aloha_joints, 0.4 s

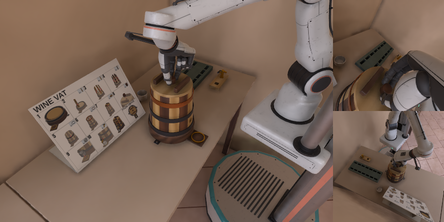R joints -56 20 89 -68 115 91, 439 350 1037, 0 0 -100, 37 -93 0, 21, tips 21 45 176, 34 87 177, 9 88 177, -14 61 79, -31 60 72. Torso joints 483. Camera -69 865 1533, 53 -51 -68, -69 -72 0
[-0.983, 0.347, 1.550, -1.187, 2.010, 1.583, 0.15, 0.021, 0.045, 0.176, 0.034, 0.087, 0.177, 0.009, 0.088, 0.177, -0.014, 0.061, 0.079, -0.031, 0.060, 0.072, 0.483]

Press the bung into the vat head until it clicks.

[-0.983, 0.355, 1.558, -1.176, 1.993, 1.599, 0.04, 0.024, 0.069, 0.168, 0.031, 0.077, 0.174, 0.008, 0.077, 0.173, -0.015, 0.061, 0.079, -0.031, 0.060, 0.072, 0.483]
